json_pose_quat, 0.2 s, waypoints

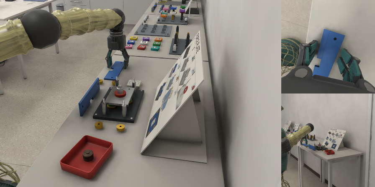R 714 434 838, 0 1 -100, 98 -18 0, 72. Base. Camera 822 -769 1358, 1 87 -50, 100 0 1
{"arm": {"position": [0.714, 0.434, 0.838], "rotation": [0.001, -0.768, -0.640, -0.004], "gripper": 0.072}, "base": [0.000, 0.000, 0.000]}

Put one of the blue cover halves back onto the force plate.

{"arm": {"position": [0.714, 0.433, 0.839], "gripper": 0.049}}
